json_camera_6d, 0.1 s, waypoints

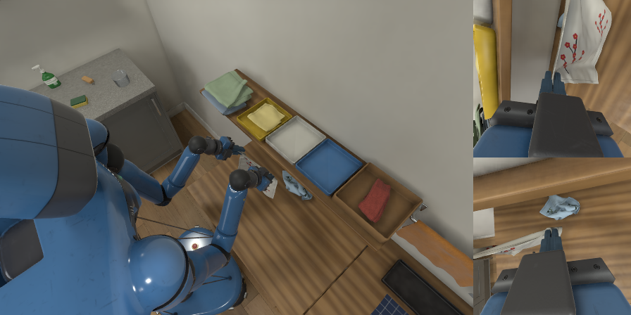R 140 84 983, 57 3 82, 63 63 -46, 2. L 20 -32 1067, 78 8 62, -44 78 45, 6. Base. Camera 1138, -9 -54 -84
{"right": {"position": [0.140, 0.084, 0.983], "rotation": [0.528, -0.779, -0.339, 0.626, 0.627, -0.464], "gripper": 0.002}, "left": {"position": [0.020, -0.032, 1.067], "rotation": [0.443, 0.624, -0.644, -0.436, 0.777, 0.454], "gripper": 0.006}, "base": [0.000, 0.000, 0.000]}

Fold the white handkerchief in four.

{"right": {"position": [0.157, 0.097, 1.022], "rotation": [0.502, -0.783, -0.367, 0.635, 0.622, -0.459], "gripper": 0.000}, "left": {"position": [0.037, -0.019, 1.106], "rotation": [0.435, 0.631, -0.642, -0.431, 0.772, 0.467], "gripper": 0.002}, "base": [0.000, 0.000, 0.000]}
